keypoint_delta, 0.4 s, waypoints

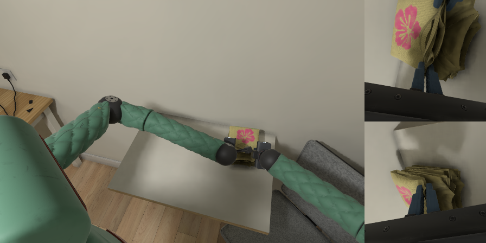R 304 935 675, -1 69 72, -13 71 -69, 7. L 192 934 698, 27 69 67, -13 71 -69, 6. Base. Camera 1017, -3 73 68, 100 4 0

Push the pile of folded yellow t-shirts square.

R499506495500499499501493505 L497505496502495506501504498 B500500500
